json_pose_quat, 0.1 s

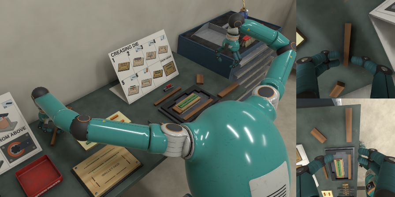R 399 -291 213, 0 0 -100, -96 -27 0, 57, tips 0 -38 136, 12 36 137, -12 36 137. L 525 621 22, 0 0 -100, 39 92 0, 24, tips 0 21 130, 12 -20 131, -12 -20 131. Base. Camera -385 571 921, 67 -34 -66, -46 -89 -1
{"right": {"position": [0.399, -0.291, 0.213], "rotation": [0.000, -0.795, 0.606, 0.000], "gripper": 0.057, "thumb": [0.000, -0.038, 0.136], "index": [0.012, 0.036, 0.137], "middle": [-0.012, 0.036, 0.137]}, "left": {"position": [0.525, 0.621, 0.022], "rotation": [0.000, -0.197, -0.980, 0.001], "gripper": 0.024, "thumb": [0.000, 0.021, 0.130], "index": [0.012, -0.020, 0.131], "middle": [-0.012, -0.020, 0.131]}, "base": [0.000, 0.000, 0.000]}

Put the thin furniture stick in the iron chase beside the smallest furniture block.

{"right": {"position": [0.399, -0.290, 0.213], "thumb": [0.000, -0.038, 0.137]}, "left": {"position": [0.526, 0.623, 0.011], "rotation": [0.000, -0.198, -0.980, 0.001], "gripper": 0.020, "thumb": [0.000, 0.019, 0.129], "index": [0.012, -0.018, 0.130], "middle": [-0.012, -0.018, 0.130]}}
